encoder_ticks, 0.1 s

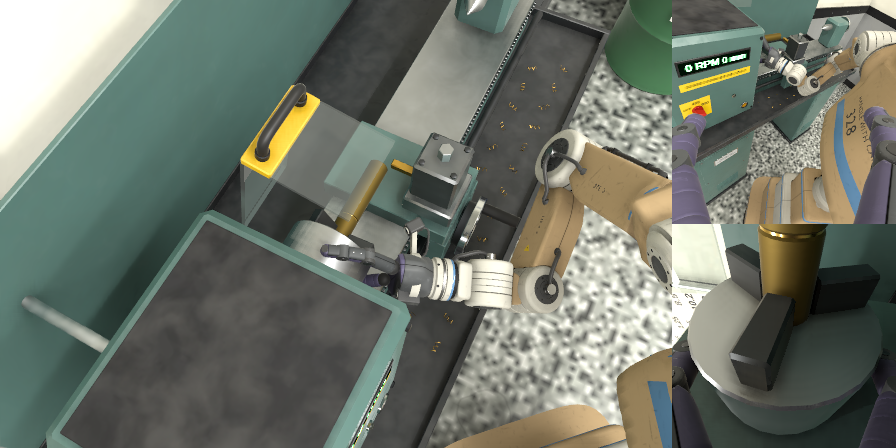R joints 166 127 143 129 74 -16 -167, 406 -460 1099, 93 -35 15, 12 -12 -99, 116, tips 0 -67 147, 0 66 146. L joints 95 54 -46 120 -52 41 -149, 292 90 1345, -6 -92 -39, -96 -6 28, 126, tips 0 75 146, 0 -74 147. Torso joints 566. Camera 469 -139 1900, -11 -43 -90, -96 29 -2
3937,3488,3674,3511,2894,1869,146,116,0,-67,147,0,66,146,3134,2661,1521,3414,1454,2509,355,126,0,75,146,0,-74,147,566

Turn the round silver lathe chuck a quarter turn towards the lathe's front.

3937,3489,3673,3511,2893,1870,142,119,0,-70,147,0,69,146,3134,2661,1521,3414,1454,2509,354,126,0,75,146,0,-74,147,566
